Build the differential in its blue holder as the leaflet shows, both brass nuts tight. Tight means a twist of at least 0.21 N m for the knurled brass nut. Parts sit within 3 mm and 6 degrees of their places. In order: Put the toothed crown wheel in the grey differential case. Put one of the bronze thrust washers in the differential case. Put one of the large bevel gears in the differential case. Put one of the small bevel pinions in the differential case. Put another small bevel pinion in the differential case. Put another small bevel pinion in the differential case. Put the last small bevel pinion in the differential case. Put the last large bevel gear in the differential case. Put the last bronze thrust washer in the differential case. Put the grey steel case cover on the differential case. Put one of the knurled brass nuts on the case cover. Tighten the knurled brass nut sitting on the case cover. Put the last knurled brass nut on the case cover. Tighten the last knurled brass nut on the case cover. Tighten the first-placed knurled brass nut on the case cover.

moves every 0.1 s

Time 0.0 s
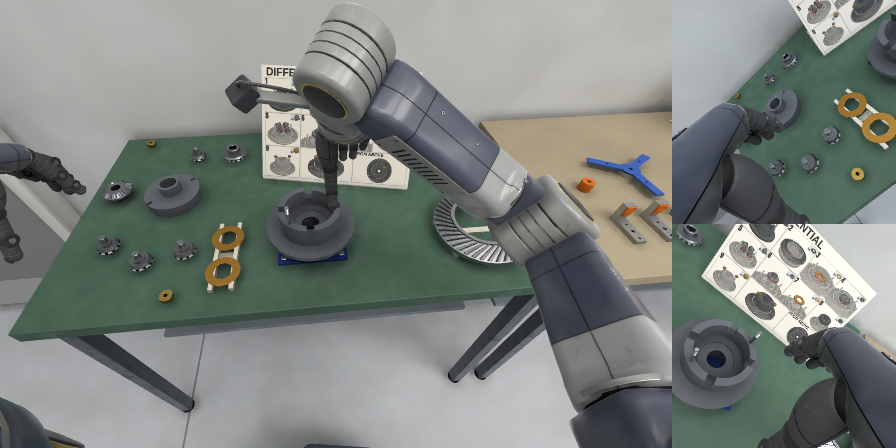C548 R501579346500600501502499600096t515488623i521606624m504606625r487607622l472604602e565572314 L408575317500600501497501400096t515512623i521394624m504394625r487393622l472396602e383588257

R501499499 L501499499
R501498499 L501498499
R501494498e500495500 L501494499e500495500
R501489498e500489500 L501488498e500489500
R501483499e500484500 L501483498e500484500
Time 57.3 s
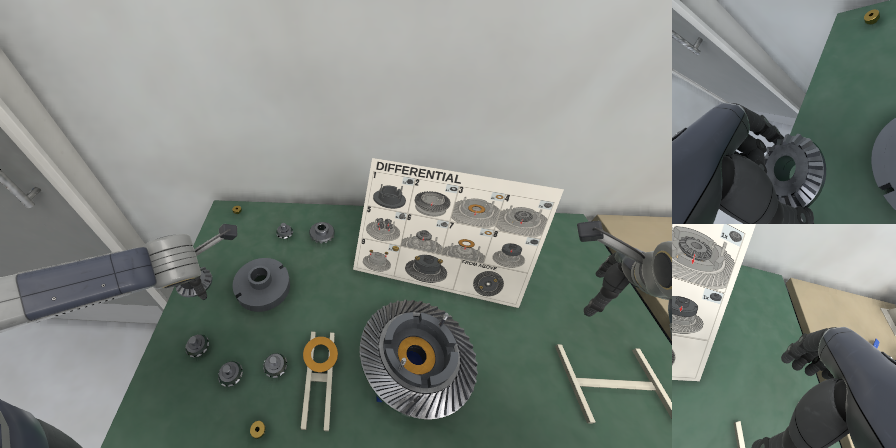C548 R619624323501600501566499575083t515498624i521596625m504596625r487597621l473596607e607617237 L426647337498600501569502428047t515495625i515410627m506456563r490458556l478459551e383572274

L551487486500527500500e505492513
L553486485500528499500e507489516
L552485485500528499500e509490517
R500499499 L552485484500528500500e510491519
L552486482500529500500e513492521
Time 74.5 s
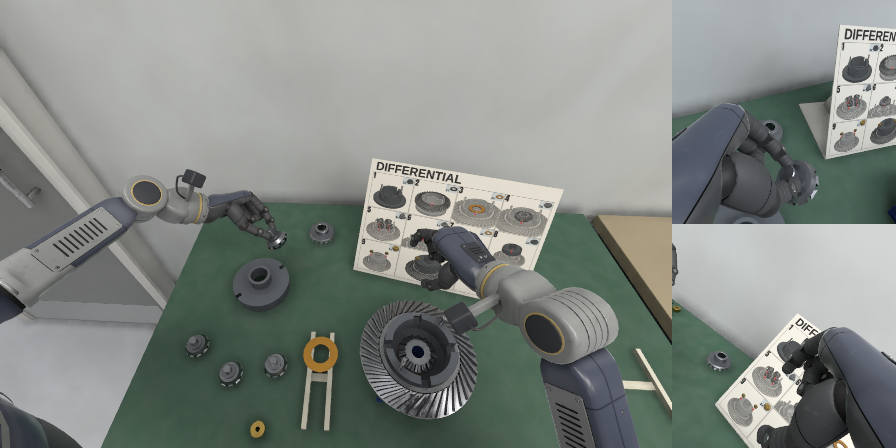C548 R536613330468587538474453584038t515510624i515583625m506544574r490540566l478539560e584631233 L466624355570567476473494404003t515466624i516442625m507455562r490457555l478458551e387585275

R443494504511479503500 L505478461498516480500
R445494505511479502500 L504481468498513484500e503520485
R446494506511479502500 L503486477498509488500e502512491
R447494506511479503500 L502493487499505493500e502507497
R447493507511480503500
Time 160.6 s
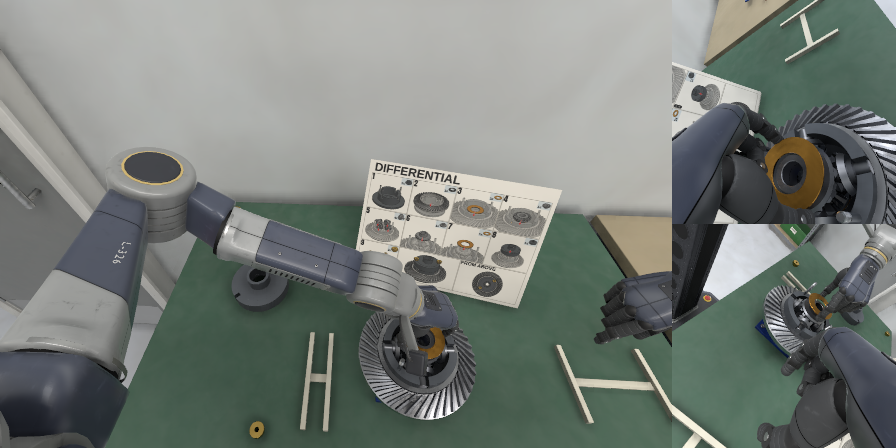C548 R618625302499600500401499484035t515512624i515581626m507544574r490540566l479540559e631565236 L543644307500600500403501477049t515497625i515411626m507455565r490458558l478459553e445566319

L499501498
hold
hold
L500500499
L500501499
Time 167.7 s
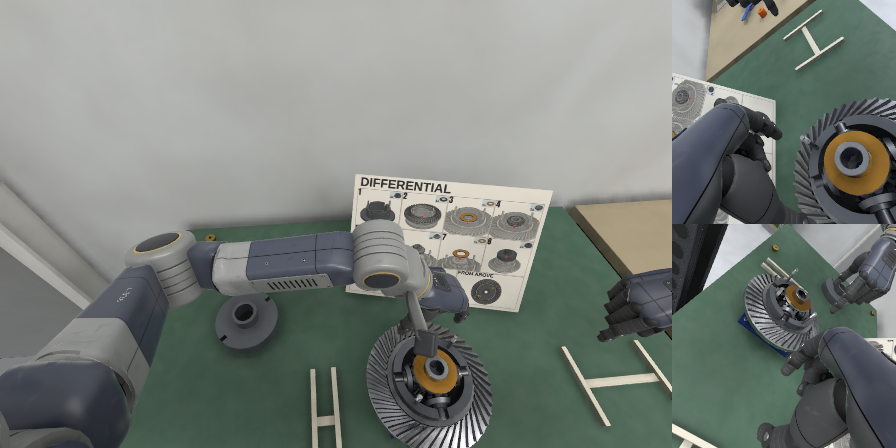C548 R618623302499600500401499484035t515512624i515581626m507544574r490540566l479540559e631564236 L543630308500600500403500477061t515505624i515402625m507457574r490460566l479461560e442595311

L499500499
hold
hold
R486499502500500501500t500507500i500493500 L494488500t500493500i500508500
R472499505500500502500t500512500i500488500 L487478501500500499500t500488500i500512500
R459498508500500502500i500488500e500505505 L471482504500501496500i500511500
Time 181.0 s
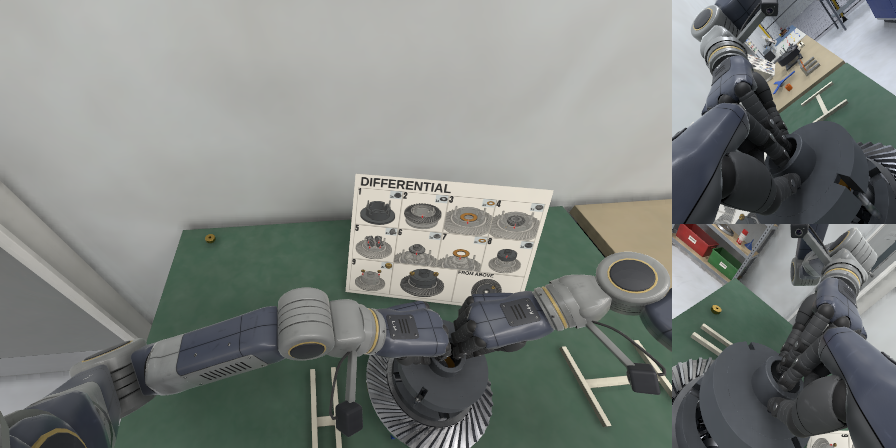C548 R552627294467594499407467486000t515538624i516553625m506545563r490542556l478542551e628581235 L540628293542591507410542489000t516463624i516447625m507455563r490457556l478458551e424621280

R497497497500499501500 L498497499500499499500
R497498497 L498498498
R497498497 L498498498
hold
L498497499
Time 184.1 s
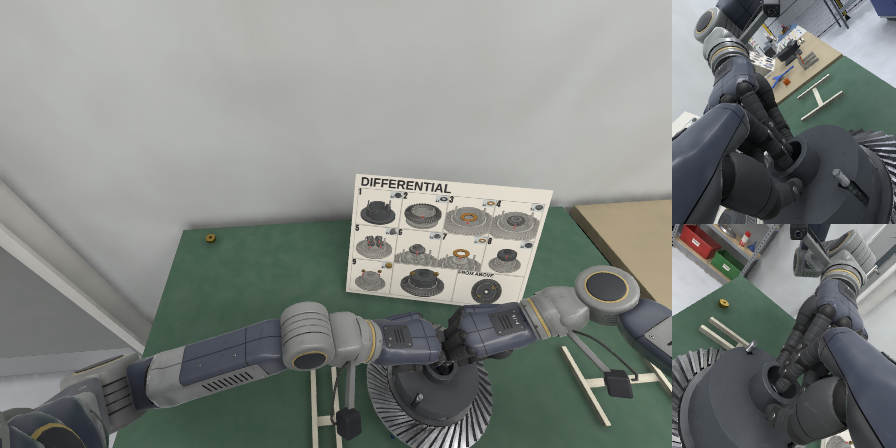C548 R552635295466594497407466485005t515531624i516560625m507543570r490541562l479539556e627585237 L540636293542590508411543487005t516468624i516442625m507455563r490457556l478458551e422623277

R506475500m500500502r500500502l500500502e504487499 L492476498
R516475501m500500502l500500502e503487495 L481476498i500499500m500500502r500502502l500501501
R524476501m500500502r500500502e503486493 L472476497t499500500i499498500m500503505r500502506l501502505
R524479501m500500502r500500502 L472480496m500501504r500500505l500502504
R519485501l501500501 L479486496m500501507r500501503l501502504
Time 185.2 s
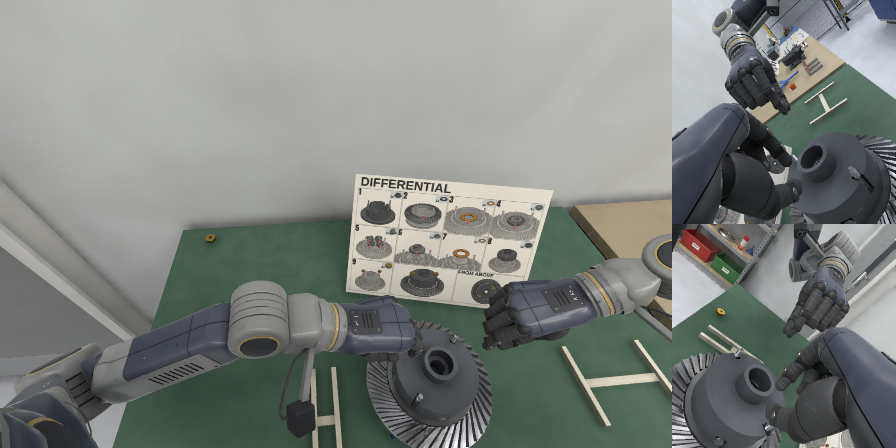C548 R564621296466594496407466485005t515532624i516561625m507543574r490541566l479539560e629577233 L527622292542590508411543487006t515468624i516439625m507457574r490459564l479461559e412617277

R498499499
R497499499 Lr500501501
hold
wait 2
Lt500501501i500498501m500500501
Lt500510503i500487503m499499510
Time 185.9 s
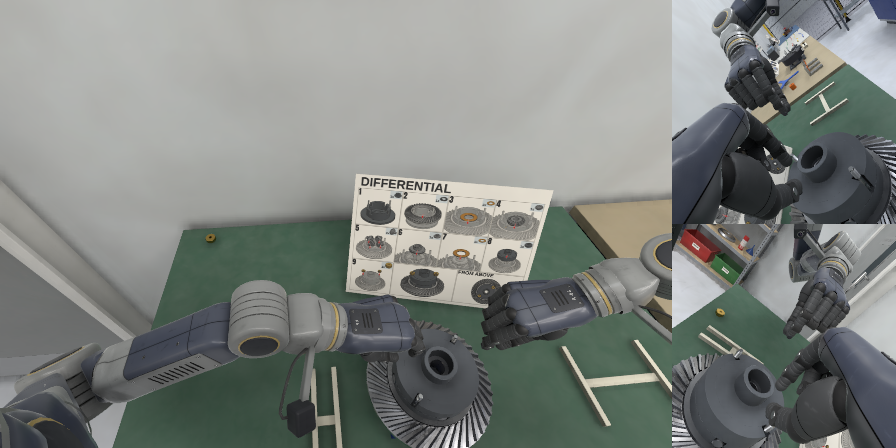C548 R564621296466594496407466485005t515532624i516561625m507543574r490541566l479539560e629577234 L527622292542590508411543487007t515469625i516437626m506457575r490460566l479461559e412617277

Lt499526503i502473503m498486535
Lt500536499i505465499m498463547
Lt500534496i507472497m499443539
Li506482496m502456517
Lm502473502
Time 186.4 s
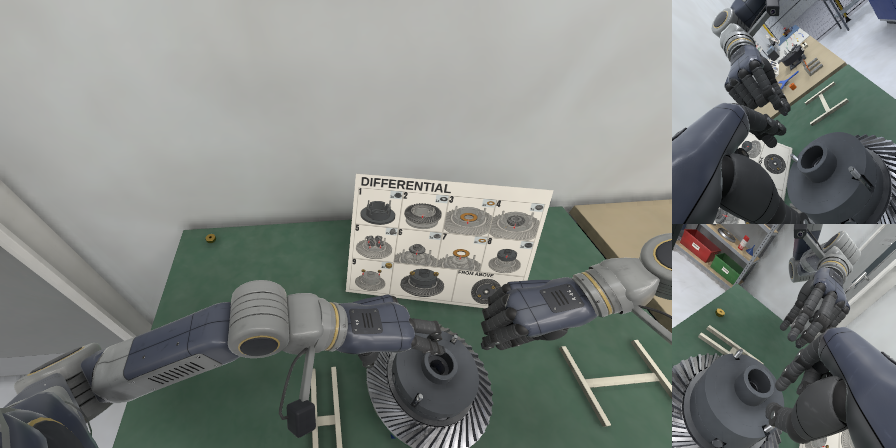C548 R564621296466594496407466485005t515532624i516561625m507543574r490541566l479539560e629577234 L527622292542590508411543487096t515511624i523397625m505403626r490460566l479461559e412617277

Lm502488499
hold
hold
R510500500 L492501494501505502500t500492501i500509501m500511500
R523500500e500497497 L484503488502511504500t500489501i500512501m500512500
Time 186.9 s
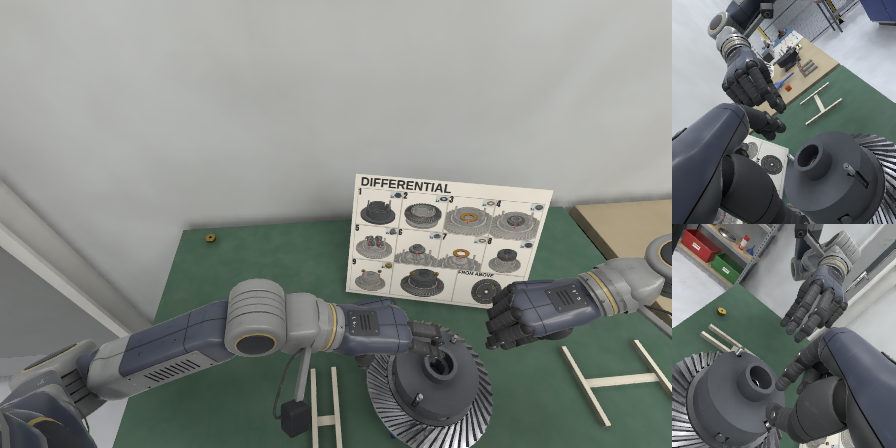C548 R567621296466594496407466485005t515532624i516561625m507543574r490541566l479539560e629577233 L525622290541591506409541492093t515508624i523400626m506400625r490460566l479461559e411616277

R535500500e501493494 L476506482503516505500t500485501i500513500m500512500
R544499500e501493496 L470509477503520506500t500487500i501511500m500512500
R549499501e501495500 L467512473504523508500t500487500i501512500m500512500
R551499502e501495503 L465514471504525508500t500487500i500512500m500512500
R552499501e502493507 L464519472504525508500t500495500i500501500m500501500
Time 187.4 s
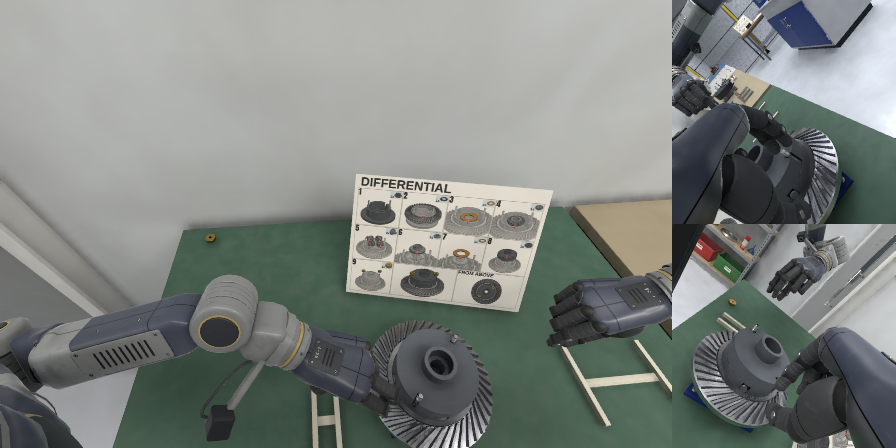C548 R590621298466594497407466485005t515532624i516561625m507543574r490541566l479539560e630575232 L510628278531595499409530527057t515489624i524418625m506417625r490460566l479461559e397601279

R552498499e502494509 L464524474504525509500t501484499i499506500m500506499r500500498l500499499
R550499499e502494512 L464528474504525509500t500497500i500504500m500504500r499500500l500500501
R546499500e502492515 L463529474503525509500t501490499i499508499m500507499r500500499l500500499
R536499500 L464529473503525509500t500504501i500501500m500502501r500500501l500500501
R525499501 L465527473504524508500t500504500
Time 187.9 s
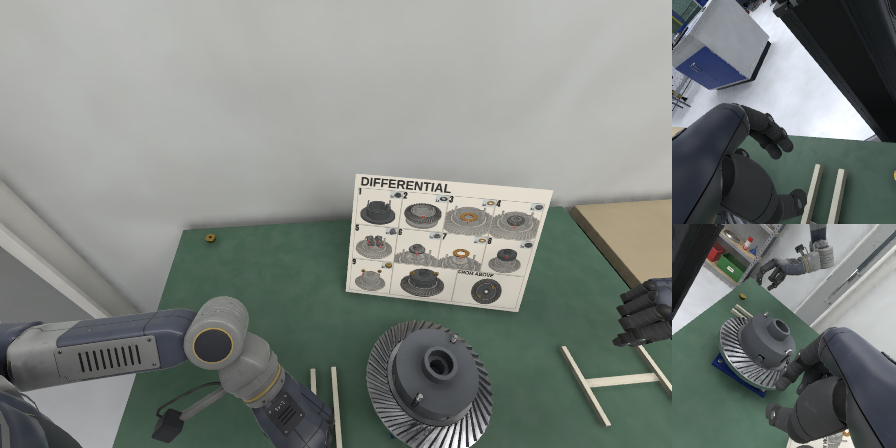C548 R616620298465594497407465485005t515532624i516561625m507543574r490541566l479539560e630572238 L489644263513599496431512571042t515480624i523424625m506423625r490460565l479461559e392593278

R513500501 L467525474504523508500
L469523477503521507500
L476518482503517506500
L482513488502512504500
L490507493501506502500
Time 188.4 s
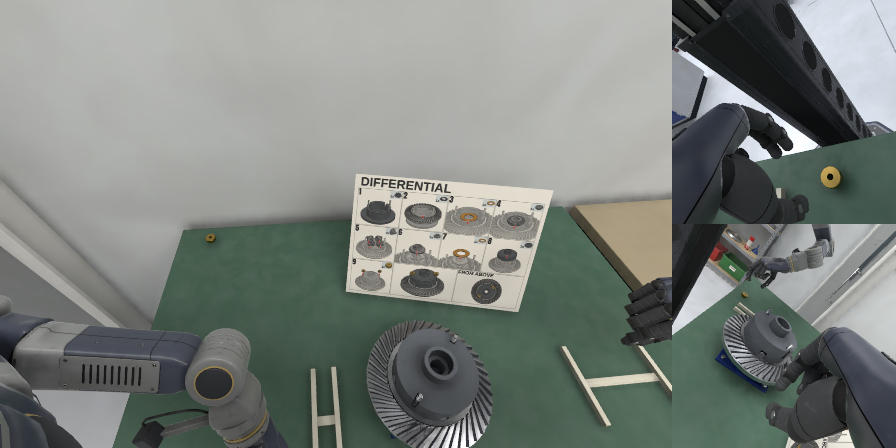C548 R619620299466594497407466485005t515532624i516561625m507543574r490541566l479539560e630571240 L476654254502600499455502589046t515484624i523423626m506423626r490460566l479461560e392589282

hold
hold
hold
L497512497
L495525495
L494533494
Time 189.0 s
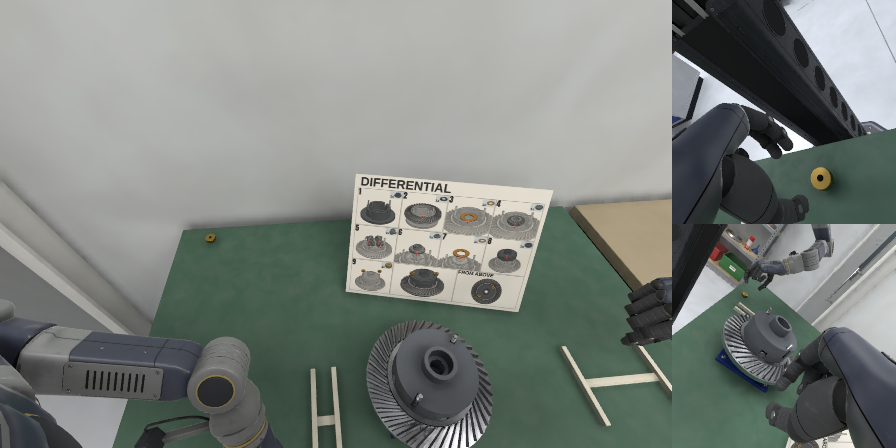C548 R619620299466594496407466485005t515532624i516561625m507543574r490541566l479539560e630571240 L474659253501600499456501590046t515484624i523423626m506423626r490460566l479461560e392590281

L494534494500500500500
L496530496
L499523498
L500512499
L499504499
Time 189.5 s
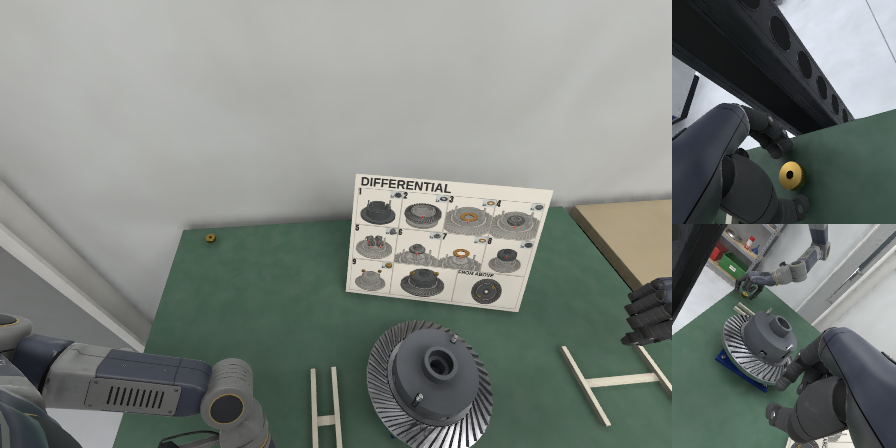C548 R619620299466594496407466485005t515532624i516561625m507543574r490541566l479539560e630571240 L473673251501600499456501590046t515484624i523423626m506423626r490460566l479461560e394595280

hold
hold
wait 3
L498500500
hold
hold
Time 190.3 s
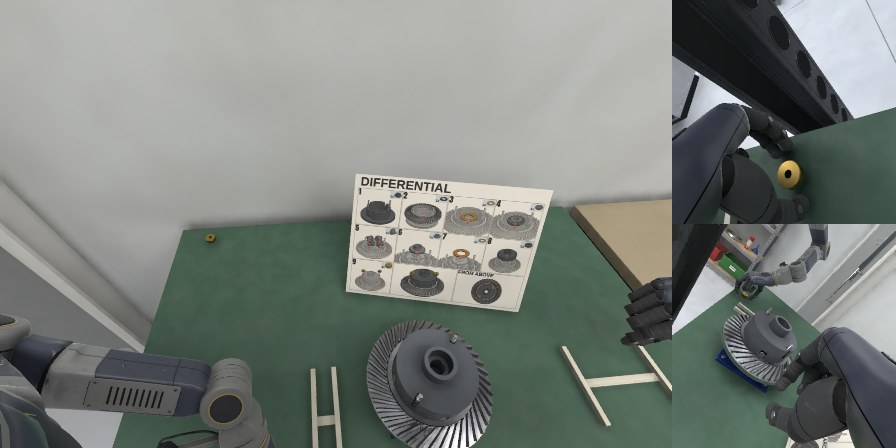C548 R619620299466594496407466485005t515532624i516561625m507543574r490541566l479539560e630571240 L473673251501600499456501590046t515484624i523423626m506423626r490460566l479461560e394595279

hold
Lt500491500i500509500m500509499
Lt500488500i500512500m500513499
Lt500488500i500513500m500513500
Lt500491500i500506500m500505500
Lt500497500i500505500m500504500
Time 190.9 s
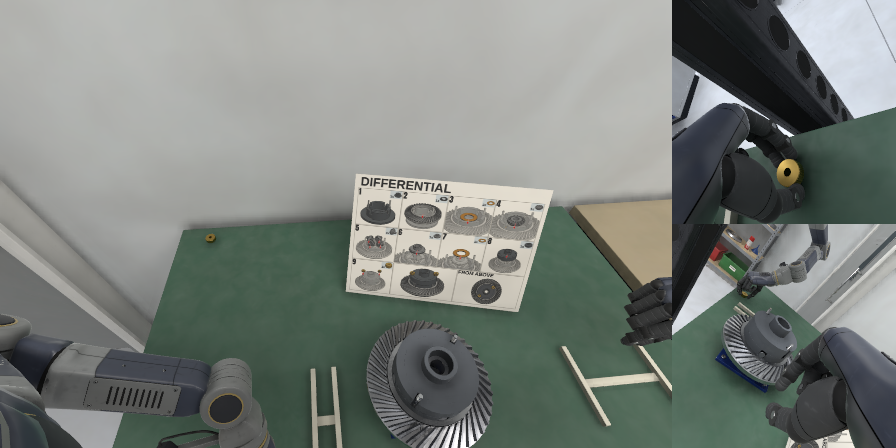C548 R619620299466594496407466485005t515532624i516561625m507543574r490541566l479539560e630571240 L473673251501600499456501590023t515473625i524435626m506435626r490460566l479461560e394595279

Lt501489497i499506498m500506497r500500499l500500499
Lt502476491i498513495m499513494r500500497l500500497
Lt504466485i498517493m499516492l501500497
L500494499r500500497
L500483499t503466485i497519493m499518492r500500497l501499498
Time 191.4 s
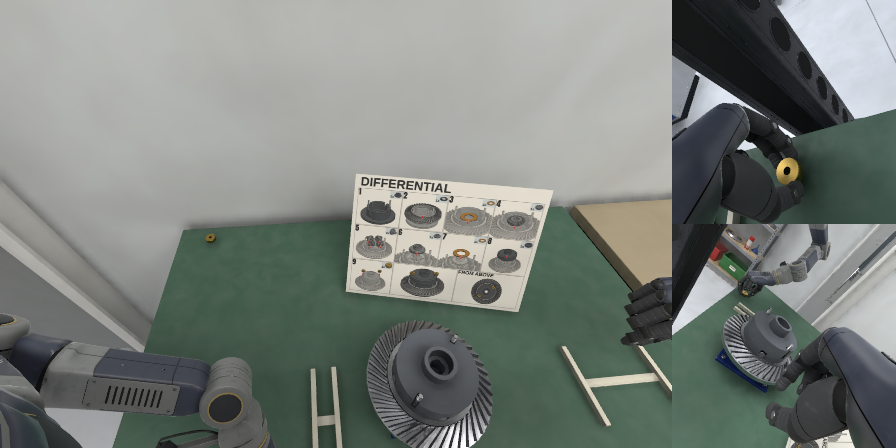C548 R619620299466594496407466485005t515532624i516561625m507543574r490541566l479539560e630571240 L473671251501600499456501590019t516470624i525437625m506437625r490460562l479461557e394595279

L500470500l500500498
L500459501t503468486m500517492r500500497l500500498
L503453503500497500500t502471488i498517494m501516493r500500497l500500498
L511453506500493500500t502473489i498516495m500514494l500499498
L520460510500488500500t501475491i498514496m499513495r500499498l500499498
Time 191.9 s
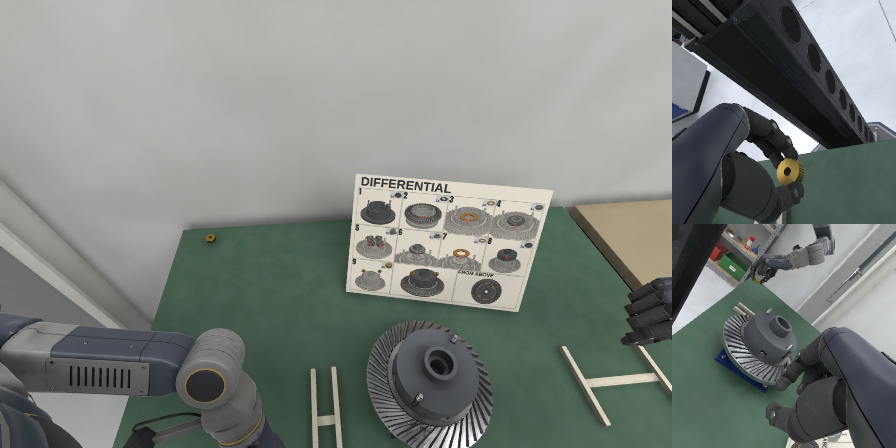C548 R619620299466594496407466485005t515532624i516561625m507543574r490541566l479539560e631571240 L477649254501600499449501586019t516471624i524437625m506437625r490460558l479460553e391587281

L528469513500483500500t501477492i498512496m499512495l500499498
L536475517500479500500t501480493i498511496m500511496r500499498l500499498
L541476520500477500500t501482494m500510496r499499499
L544475521500476500500t500483495i498509497l500499499
L545475520500475500500t501481494i498510497r499498499
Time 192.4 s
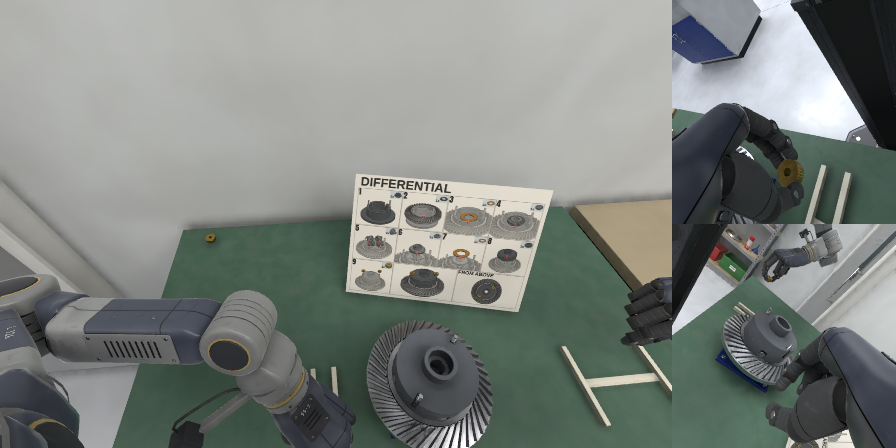C548 R619620299466594496407466485005t515532624i516561625m507543574r490541566l479539560e630571240 L498634264501600499419501559020t515472624i524437625m507437625r490459557l478458551e402594291

L545476520500474499500t501479493i498511496m499511495
L545479521501473499500t502478493
L547484522501473500500t502476492i498512496m499512495
L549489524501472499500t502474491i498513496m500513495e548499524
L548496524501473499500t502472489i498514495m500513494e546499518
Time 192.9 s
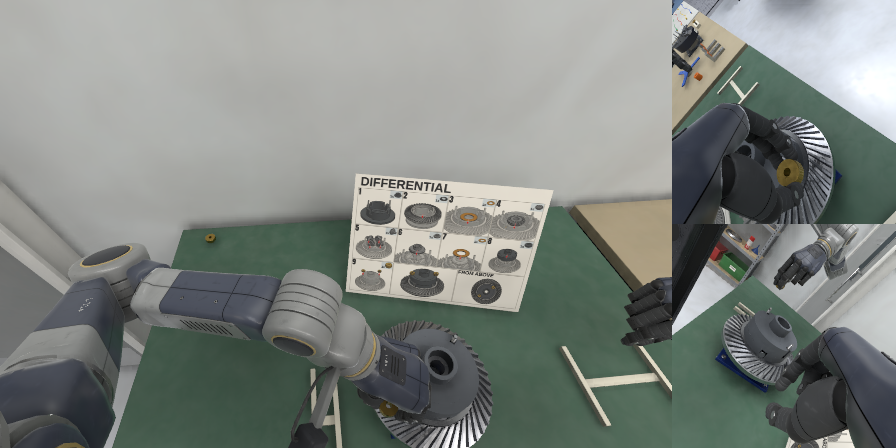C548 R619620298466594496407466485005t515532624i516561625m507543574r490541566l479539560e630571240 L524626277501600500401501512019t515471624i524437625m506437625r490457556l478458551e425596306

L545504521501475499500t502473490e543503511
L534513514501481499500t502474490i498513495
R498499498 L517520507501490499500t502475491m499513494
L504518502501496500500t502476492i498512496m499512495
L499509500
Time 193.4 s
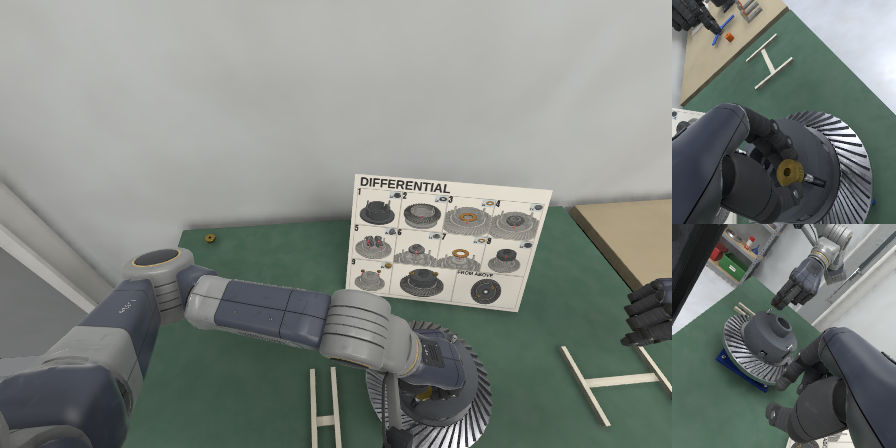C548 R618621298466594496407466485005t515532624i516561625m507543574r490541566l479539560e630571239 L536632282501600500401501489019t515471624i524438625m506437625r490457556l478458551e438600307

Lt502477492
L499500500
hold
L499501499
L499504497
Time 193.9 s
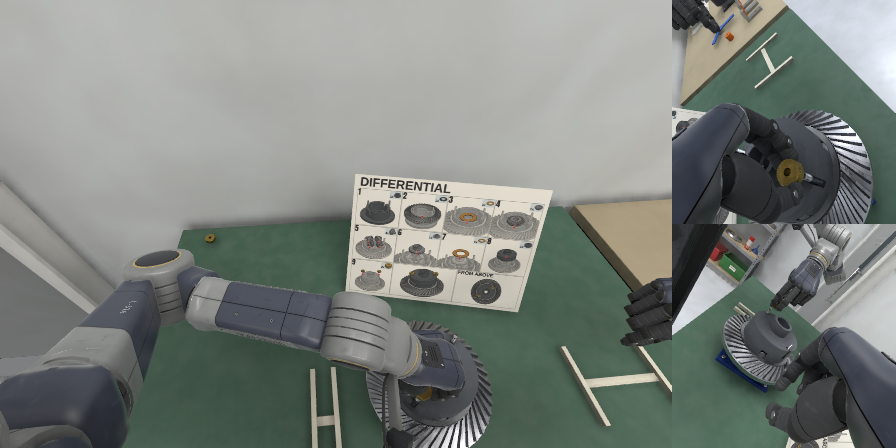C548 R618621298466594496407466485005t515532624i516561625m507543574r490541566l479539560e630571240 L536634282501600501401501489019t515471624i525438625m506437625r490457556l478458551e438600307

L499505497500500499500
hold
L498501498
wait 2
R499499499
L499499499
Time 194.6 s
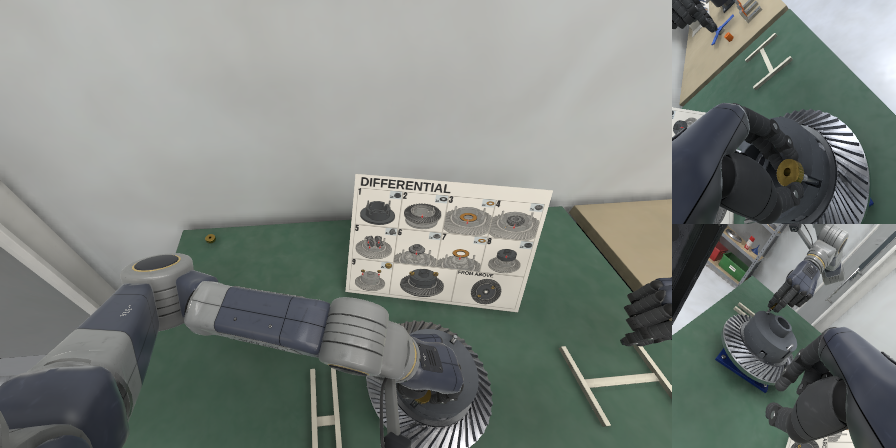C548 R618621298466594496407466485005t515532624i516561625m507543574r490541566l479539560e630571240 L536635282502600501401502489019t515471624i525438625m506437625r490457556l478458551e438602306

Lt502478492i497511496m500511495
L500500499
L500501499
L499502498t502477492
L499502499
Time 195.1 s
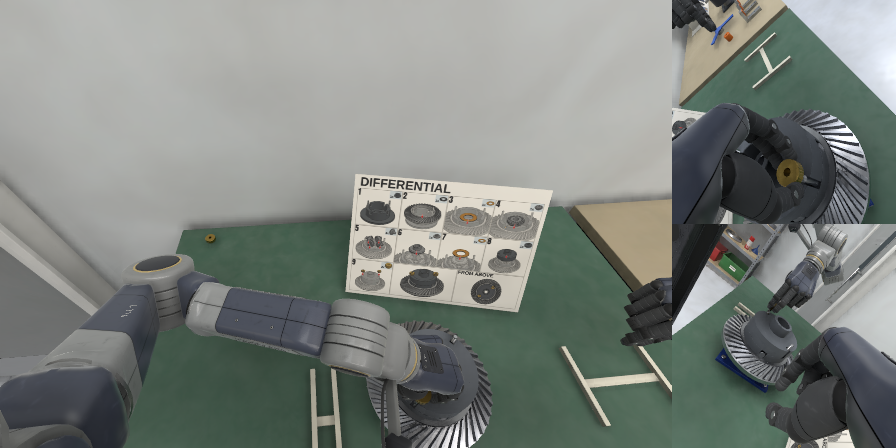C548 R618621298466594496407466485005t515532624i516561625m507543574r490541566l479539560e630571240 L536636282502600501401502489019t515472624i523437625m506437625r490457556l478458551e438602306

L499502499
Lt502476492i498513496m500512495
L498501498
hold
hold
L499500499t501477492i498512496
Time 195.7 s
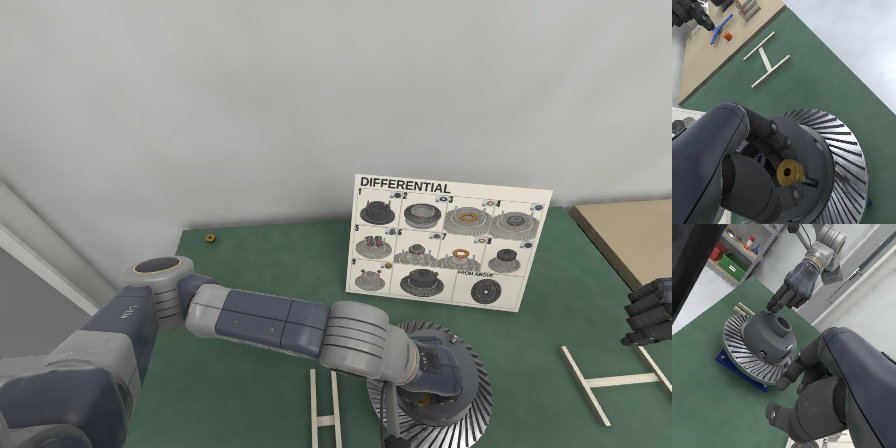C548 R618621298466594496407466485005t515532624i516561625m507543574r490541566l479539560e630571240 L536636281501600501401502489019t515472624i523437625m506437625r490457556l478458551e438603305

L500500499
L500500499
L499501499t501478493i499511497m499511496
L499502499
L499502499
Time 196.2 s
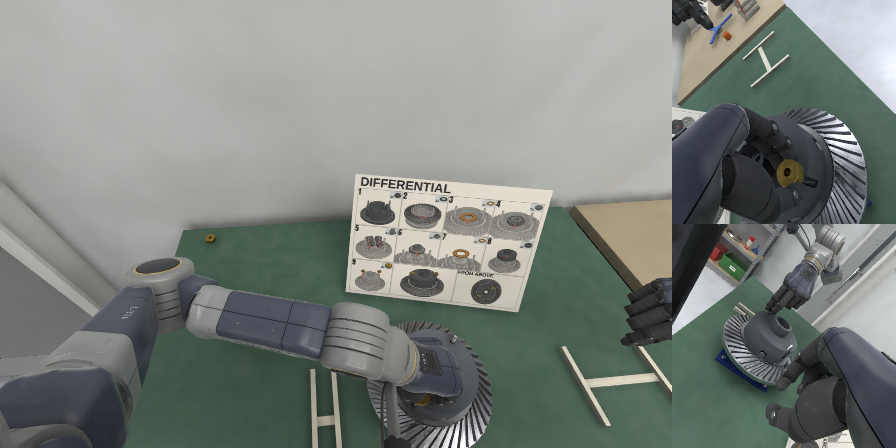C548 R619621298466594496407466485005t515532624i516561625m507543574r490541566l479539560e630571240 L536637281501600501401501489019t515472624i524438626m506437625r490457556l478458551e438603305

L499501499t501480493
Lt501481494i498509496m500510495
L499500499t501482495i498509497m500509496
hold
Lt502478493i498510497m500510495
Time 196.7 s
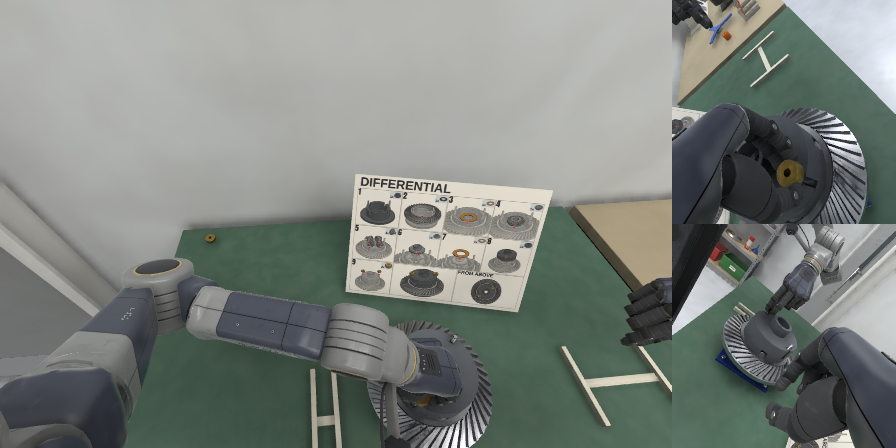C548 R618621298466594496407466485005t515532624i516561625m507543574r490541566l479539560e630571240 L536638282502600501401502489020t515472624i524438625m506438625r490457556l478458551e438603305

L499500499t502477492i498511496m500511495
L499502499
L499503499t502476492
L499503499t502475491i498512496m500512495
L499502499500506500500
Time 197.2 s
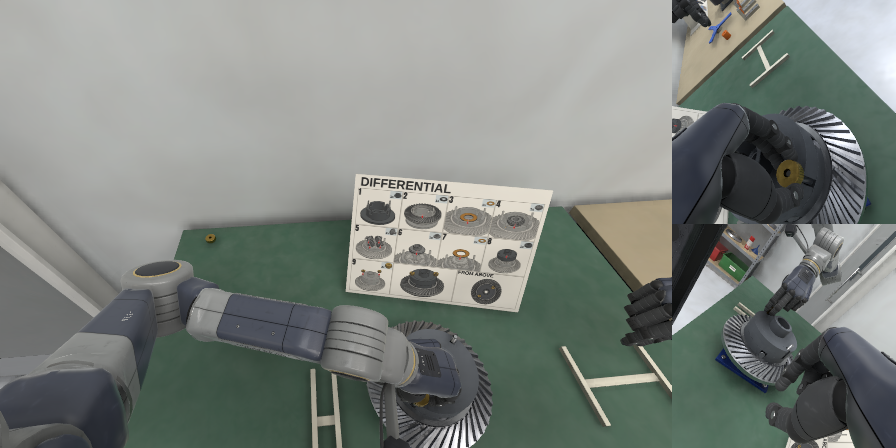C548 R619620298466594496407466485005t515532624i516561625m507543574r490541566l479539560e630571240 L536639282502600501401502490019t515472624i524438625m506438625r490457556l478458551e438604305

L498502498500523501500i498511496m500511495
L498502498500538501500t502476492
L498502499500544500500
L498501499500546499500
L498501498500548500500
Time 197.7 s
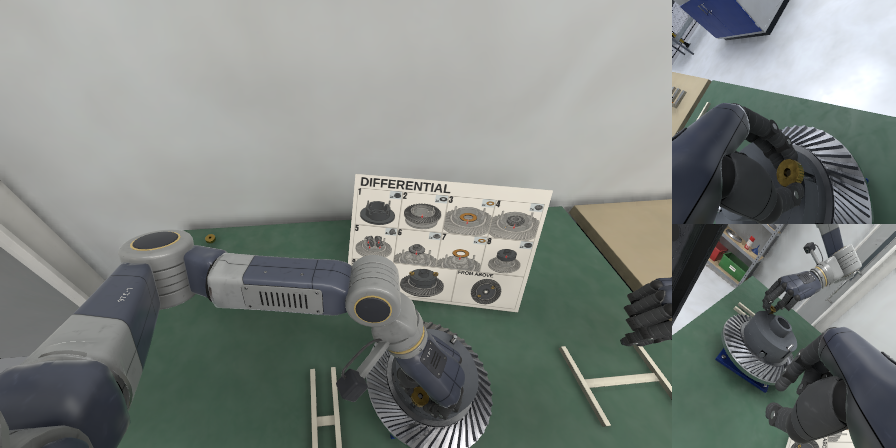C548 R618621298466594496407466485005t515532624i516561625m507543574r490541566l479539560e630571240 L536639282502600500419501558019t515472624i524438625m507438625r490457556l478458551e439594311

L498502498500551500500
L498502499499553500500
L498501499500553501500e548487504
L498501499500539500500t502475491i498512496
L498501499500518500500
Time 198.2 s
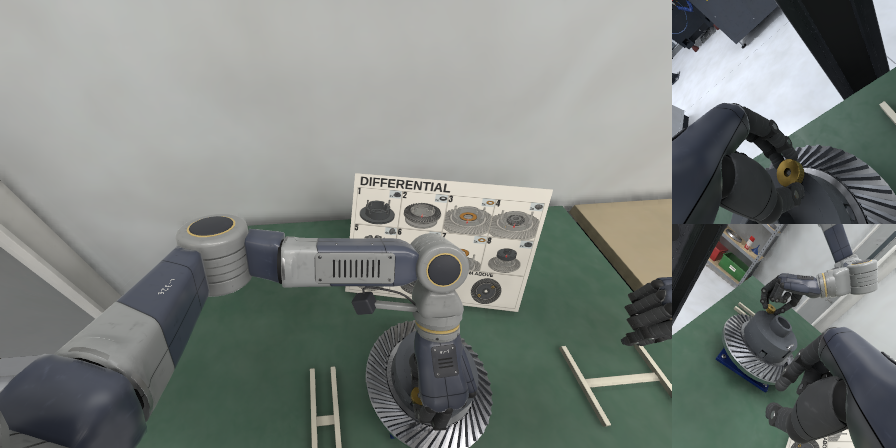C548 R618620298466594496407466485005t515532624i516561625m507543574r490541566l479539560e630571240 L535639282501600499487501599019t516472624i524438625m507438625r490457556l478458551e459589313

L498501499500505500500
hold
Lt502476492m499511496
Lt501488497i499505498m499505498
L499501500500499501500t500501500i500499500m501500500
L499500500500498500500t500502500i500498500m500498500
